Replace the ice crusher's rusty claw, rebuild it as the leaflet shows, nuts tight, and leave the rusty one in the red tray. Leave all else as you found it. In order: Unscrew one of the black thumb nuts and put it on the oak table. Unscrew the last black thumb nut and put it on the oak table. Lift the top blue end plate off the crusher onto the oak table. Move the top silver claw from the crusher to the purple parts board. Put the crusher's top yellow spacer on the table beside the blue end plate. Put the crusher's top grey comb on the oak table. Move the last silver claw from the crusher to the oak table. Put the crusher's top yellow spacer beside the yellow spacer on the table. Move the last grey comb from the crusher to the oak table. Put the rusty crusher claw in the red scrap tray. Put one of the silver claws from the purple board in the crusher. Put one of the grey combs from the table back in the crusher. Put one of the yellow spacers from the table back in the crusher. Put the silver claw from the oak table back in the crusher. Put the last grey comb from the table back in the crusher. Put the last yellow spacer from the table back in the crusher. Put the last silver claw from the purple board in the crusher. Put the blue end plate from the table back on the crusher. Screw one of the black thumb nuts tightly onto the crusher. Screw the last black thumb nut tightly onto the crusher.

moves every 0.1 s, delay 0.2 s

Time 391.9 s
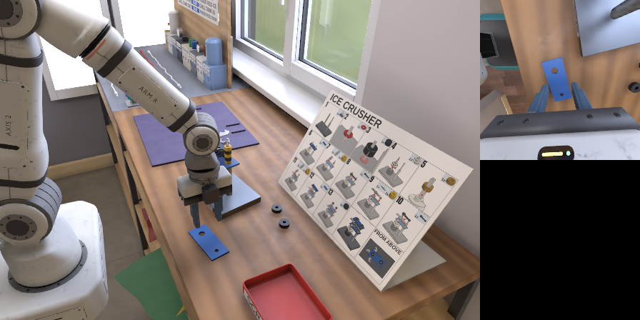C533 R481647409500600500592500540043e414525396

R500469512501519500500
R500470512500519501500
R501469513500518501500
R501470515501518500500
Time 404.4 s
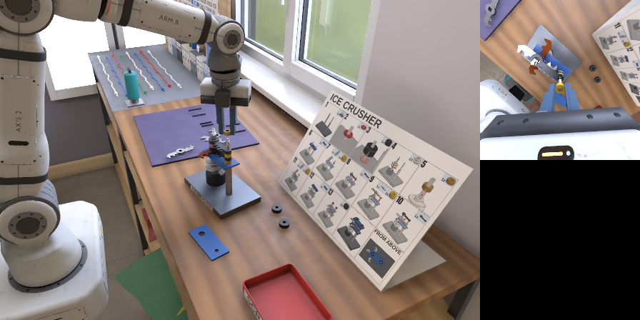C533 R492610446500600500598500482017e413526403

R501503470499483500500
R501507459500483500500
R501517454500483500500
R500529456499483499500
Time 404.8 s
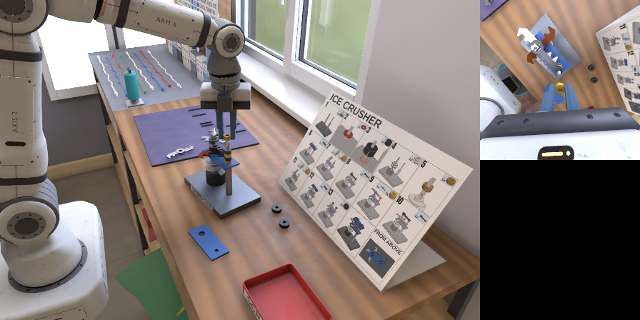C533 R493611439500600500600500499017e411525401

R501541467499483499500
R501549478499483500500
R501554488499482500500
R500555494500482500500
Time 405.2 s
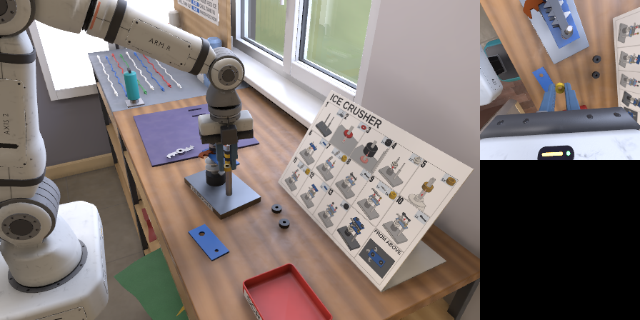C533 R493623421500600500597500525017e411525397

R500554497500483500500
R500551497500485499500
R500541498500491499500
R500529499
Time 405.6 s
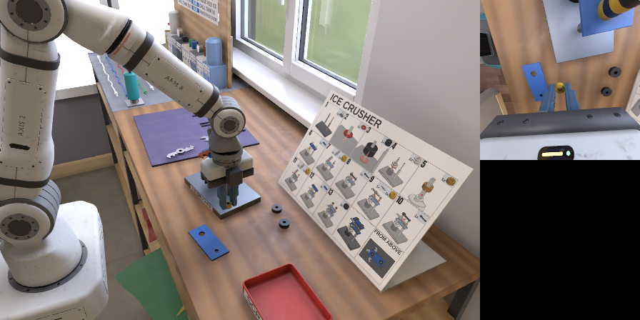C533 R493647417499600500587501550017e423528399

R500518500
R500511500500500500500
R499505500
hold
